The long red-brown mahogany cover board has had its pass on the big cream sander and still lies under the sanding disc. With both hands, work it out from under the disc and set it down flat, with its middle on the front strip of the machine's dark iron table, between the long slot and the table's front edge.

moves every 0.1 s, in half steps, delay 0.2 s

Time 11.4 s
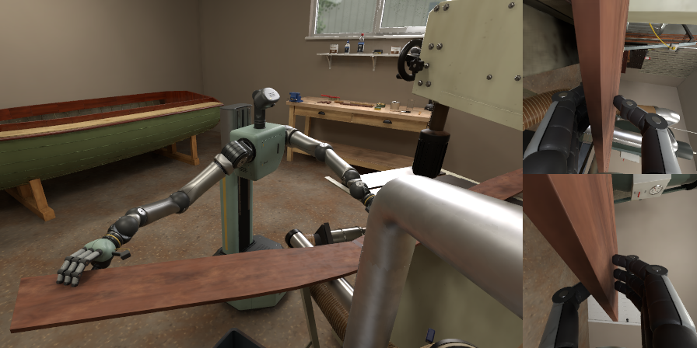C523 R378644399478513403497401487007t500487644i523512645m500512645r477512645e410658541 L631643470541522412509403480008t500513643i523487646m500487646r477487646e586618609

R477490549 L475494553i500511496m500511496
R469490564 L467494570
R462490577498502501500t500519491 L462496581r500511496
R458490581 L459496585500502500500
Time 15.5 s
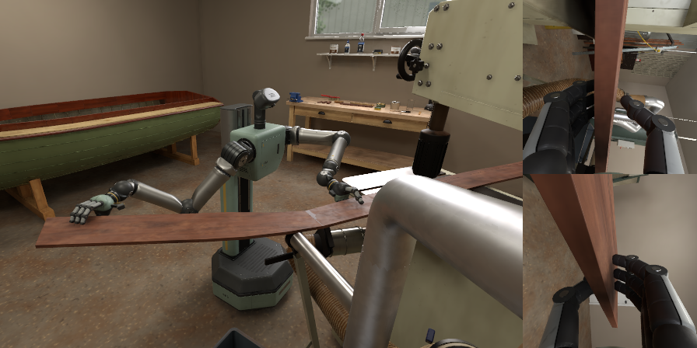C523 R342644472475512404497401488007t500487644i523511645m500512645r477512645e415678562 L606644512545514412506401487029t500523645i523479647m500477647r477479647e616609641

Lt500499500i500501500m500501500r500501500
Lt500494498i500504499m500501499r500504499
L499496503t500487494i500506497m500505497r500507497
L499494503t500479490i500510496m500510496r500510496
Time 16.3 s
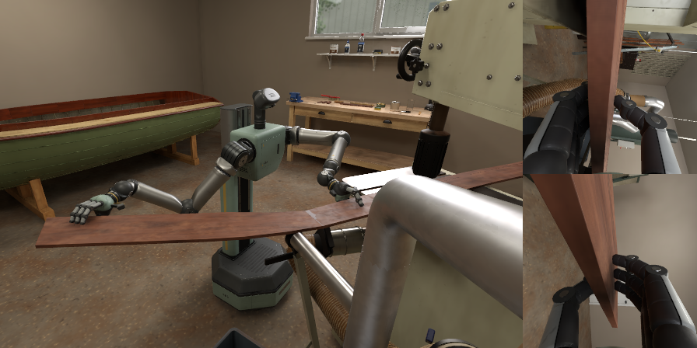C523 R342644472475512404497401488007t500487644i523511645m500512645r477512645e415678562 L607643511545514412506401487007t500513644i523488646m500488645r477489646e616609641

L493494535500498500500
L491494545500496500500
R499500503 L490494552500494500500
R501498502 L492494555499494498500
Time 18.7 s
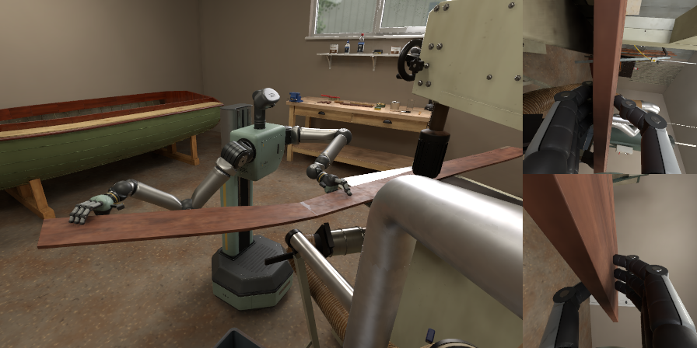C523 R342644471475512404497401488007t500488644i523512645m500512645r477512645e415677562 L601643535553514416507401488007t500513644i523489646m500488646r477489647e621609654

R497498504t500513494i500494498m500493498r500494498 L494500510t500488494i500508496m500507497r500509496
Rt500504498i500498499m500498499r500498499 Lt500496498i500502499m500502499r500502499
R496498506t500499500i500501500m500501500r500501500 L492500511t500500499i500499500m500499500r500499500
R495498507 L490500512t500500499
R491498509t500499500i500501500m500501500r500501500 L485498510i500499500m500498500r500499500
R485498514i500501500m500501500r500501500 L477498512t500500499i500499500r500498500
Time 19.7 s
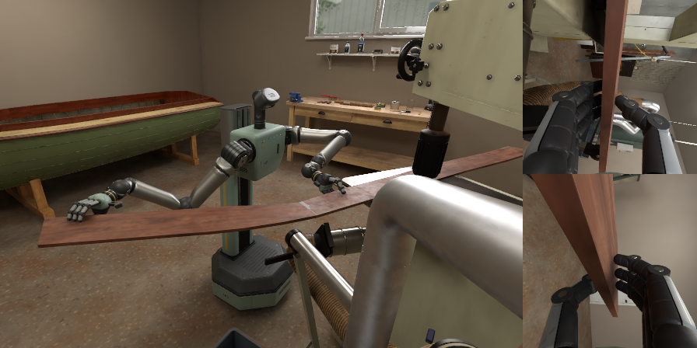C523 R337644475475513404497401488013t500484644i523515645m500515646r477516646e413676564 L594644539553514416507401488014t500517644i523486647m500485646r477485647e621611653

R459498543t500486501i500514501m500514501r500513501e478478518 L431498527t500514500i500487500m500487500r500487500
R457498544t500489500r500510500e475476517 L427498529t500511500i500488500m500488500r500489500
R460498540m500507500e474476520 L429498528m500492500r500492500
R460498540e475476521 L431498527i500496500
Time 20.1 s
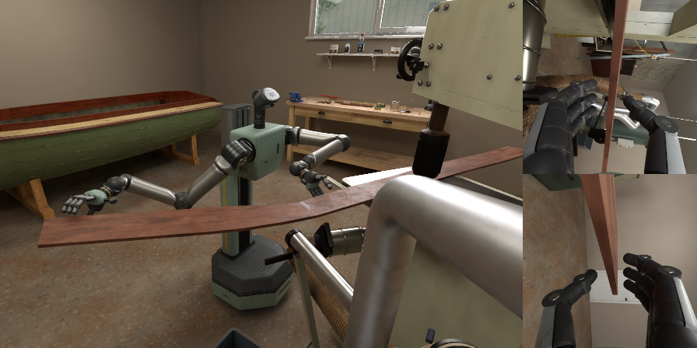C523 R328644484475513404497401488042t500470645i523530646m500530647r477530647e408672568 L579644544553514416507401488042t500531645i523471647m500472647r477472647e619616647

R466498535e479478517 L444498523
R476498528 L460498518
R487498515 L478498511
hold
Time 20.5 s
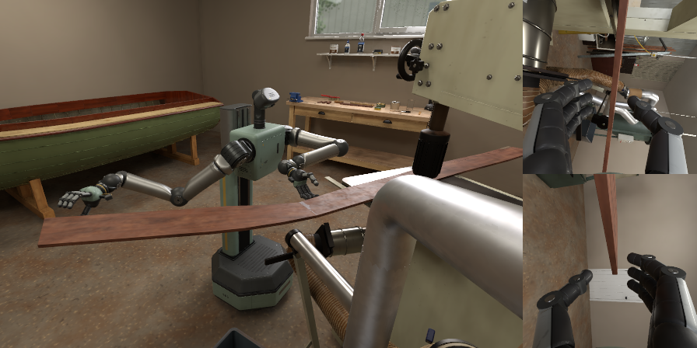C523 R320644492475513404497401488052t500465645i523534646m500534647r477534647e402667573 L565643549553514416507401488053t500536645i523466647m500466647r477466647e614620638

L501500502
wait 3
R501500502
R503500501 L501500502
hold
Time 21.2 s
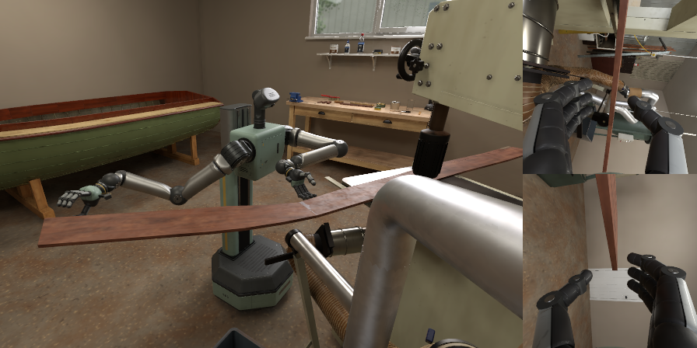C523 R319644493475513404497401488052t500464645i523534646m500535647r477534647e401666574 L563643549553514416507401488053t500536645i523466647m500466647r477466647e613621636

hold
hold
hold
hold
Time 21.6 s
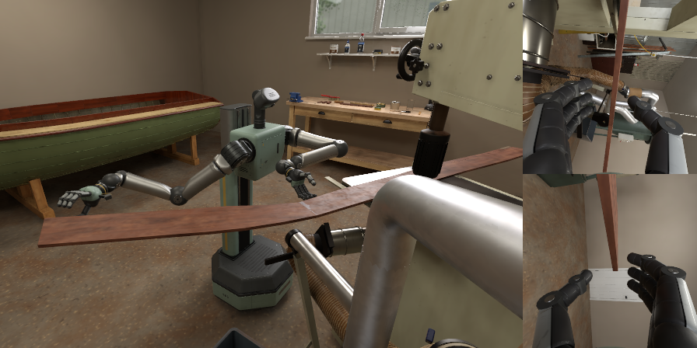C523 R319644492475513404497401488052t500464645i523534646m500535647r477534647e402666574 L563644549553514416507401488053t500536645i523466647m500466647r477466647e613621636

hold
hold
hold
hold
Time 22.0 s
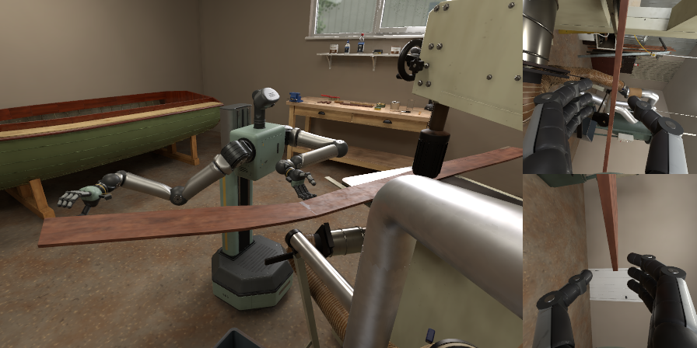C523 R319644493475513404497401488052t500464645i523534646m500535647r477534647e402666574 L563644549553514416507401488053t500536645i523466647m500466647r477466647e613621636

hold
hold
hold
hold
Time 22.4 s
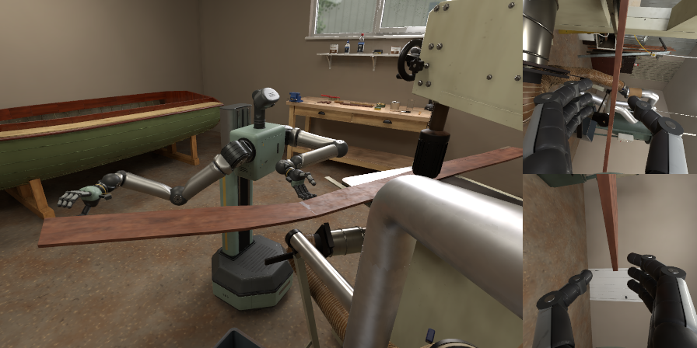C523 R319644493475513404497401488052t500464645i523534646m500535647r477534647e402666574 L563644549553514416507401488053t500536645i523466647m500466647r477466647e613621636

done
